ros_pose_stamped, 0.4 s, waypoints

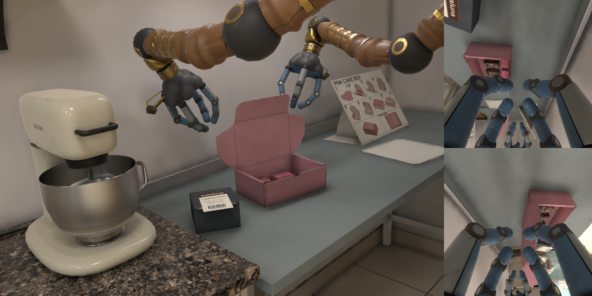R 781 -145 1105, 4 51 -86, -61 69 38, 33, tips 0 -26 179, 26 0 179, 0 26 179, -26 0 179. L 829 223 1103, -9 -51 -86, 77 51 -38, 32, tips 0 26 179, 25 0 179, 0 -26 179, -25 0 179. Base. Camera -85 955 1351, 73 -63 -27, -67 -74 -8
right_pose: {position: {x: 0.7813, y: -0.1453, z: 1.1046}, orientation: {x: -0.308, y: 0.913, z: 0.244, w: 0.105}}
right_gripper: {position: 0.0326}
right_thumb: {thumb_x: 0.0000, thumb_y: -0.0262, thumb_z: 0.1790}
right_index: {index_x: 0.0262, index_y: 0.0001, index_z: 0.1786}
right_middle: {middle_x: -0.0002, middle_y: 0.0260, middle_z: 0.1787}
right_ring: {ring_x: -0.0263, ring_y: 0.0001, ring_z: 0.1787}
left_pose: {position: {x: 0.8293, y: 0.2228, z: 1.1033}, orientation: {x: 0.422, y: 0.866, z: -0.258, w: 0.076}}
left_gripper: {position: 0.0318}
left_thumb: {thumb_x: 0.0000, thumb_y: 0.0258, thumb_z: 0.1786}
left_index: {index_x: 0.0255, index_y: 0.0001, index_z: 0.1785}
left_middle: {middle_x: -0.0002, middle_y: -0.0256, middle_z: 0.1787}
left_ring: {ring_x: -0.0254, ring_y: 0.0000, ring_z: 0.1787}
base: {forward: 0.0000, left: 0.0000, turn_left: 0.000}

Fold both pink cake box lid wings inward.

right_pose: {position: {x: 0.7375, y: -0.1398, z: 1.0932}, orientation: {x: -0.271, y: 0.925, z: 0.241, w: 0.112}}
right_gripper: {position: 0.0327}
right_index: {index_x: 0.0264, index_y: 0.0000, index_z: 0.1786}
right_middle: {middle_x: -0.0002, middle_y: 0.0259, middle_z: 0.1787}
right_ring: {ring_x: -0.0270, ring_y: 0.0000, ring_z: 0.1788}
left_pose: {position: {x: 0.8089, y: 0.2035, z: 1.0857}, orientation: {x: 0.455, y: 0.850, z: -0.260, w: 0.058}}
left_gripper: {position: 0.0316}
left_thumb: {thumb_x: 0.0000, thumb_y: 0.0259, thumb_z: 0.1786}
left_index: {index_x: 0.0258, index_y: 0.0002, index_z: 0.1787}
left_middle: {middle_x: -0.0002, middle_y: -0.0254, middle_z: 0.1790}
left_ring: {ring_x: -0.0257, ring_y: 0.0000, ring_z: 0.1789}
base: {forward: -0.0002, left: 0.0000, turn_left: 0.000}
